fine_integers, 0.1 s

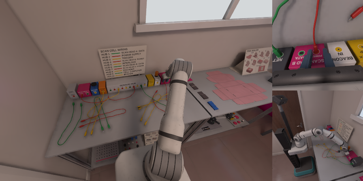R 728 -348 73, 36 -1 -93, 2 100 0, 28. Base. Camera 4 131 727, 70 -16 -70, -22 -97 0
72789,-34782,7261,315,27725,-43,2788,0,0,0

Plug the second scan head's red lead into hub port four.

70783,-31981,9934,2984,27669,-514,2788,4,0,0
